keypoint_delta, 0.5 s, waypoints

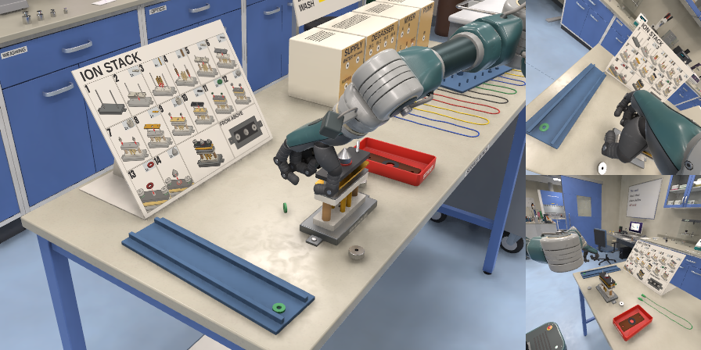R 68 477 781, -1 100 1, -78 -1 62, 16, tips 17 25 107, 17 69 108, 6 43 74, -10 39 65, -22 39 58. Base. Camera 636, 0 50 87, 100 0 0

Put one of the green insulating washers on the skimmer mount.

R462571410505499496498499503t500500501i500500500m500500500r500501501l500500501 B500500500
